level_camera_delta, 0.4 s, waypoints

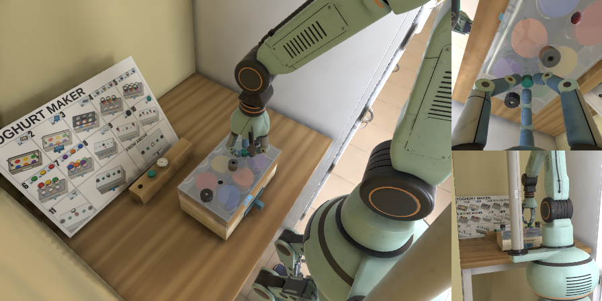R 74 559 457, -1 100 1, -85 -1 52, 21, tips 0 -18 146, 17 9 146, -16 9 146. Base. Camera 1527, 3 78 63, 100 -4 0

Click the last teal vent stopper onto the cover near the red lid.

R470468497500497500507t500496500i502502500m497502500 B500500500
